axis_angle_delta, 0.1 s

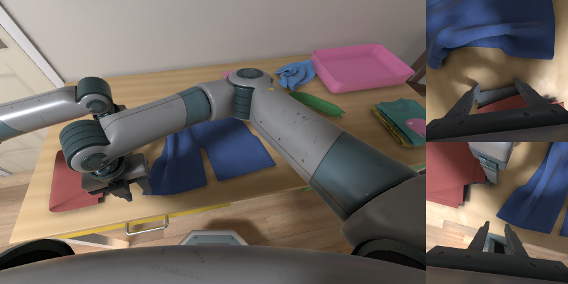R 292 214 826, 0 0 -100, 33 -94 0, 44. L 461 289 777, -1 0 -100, -100 -8 0, 100. Base. Head 0 57. Camera 125 3 1355, 54 0 -84, 0 -100 0

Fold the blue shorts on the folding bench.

left position: 0.0 -0.4 0.6; rotation: -0.09 -0.66 0.75 0.7; gripper: 10.3
base: 0.0 0.0 0.0
